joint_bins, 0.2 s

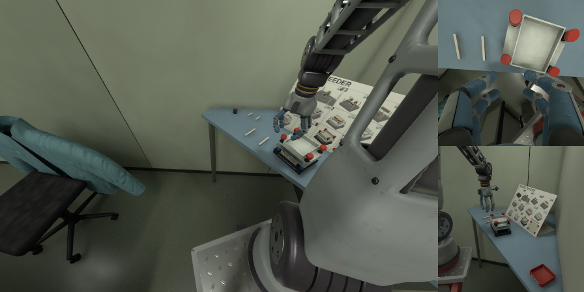R joints 33 7 127 0 46 118, 628 -209 167, 0 0 -100, -87 -49 0, 44, tips 18 -30 147, 18 30 147, -18 30 147, -18 -29 147. Torso joints 355. Base. Camera 307 166 527, 66 -21 -73, -30 -95 0

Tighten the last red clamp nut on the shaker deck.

127 110 129 128 145 129 89 128 128 128 128 128 128 128 128 128 128 128 128 128 128 128 128
